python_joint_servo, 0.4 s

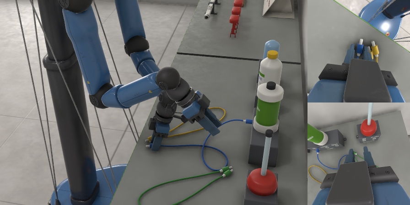R joints 20 5 121 13 -84 -16, 557 -337 1055, 68 -1 -73, -1 -100 0, 30. L joints -52 20 64 15 -90 -109, 311 -180 815, -26 -10 -96, -33 94 0, 28. Torso joints 759. Base. Camera 663 -1459 1909, -22 80 -56, 97 24 -3
right.servo_j([0.354, 0.082, 2.106, 0.234, -1.471, -0.279])
right.gripper.move(0.030)
left.servo_j([-0.912, 0.355, 1.123, 0.270, -1.566, -1.903])
left.gripper.move(0.028)
torso.move(0.759)
base.move(0.000, 0.000, 0.000)

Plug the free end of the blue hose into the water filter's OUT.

right.servo_j([0.355, 0.084, 2.105, 0.235, -1.472, -0.279])
left.servo_j([-0.913, 0.355, 1.126, 0.271, -1.570, -1.902])
left.gripper.move(0.000)
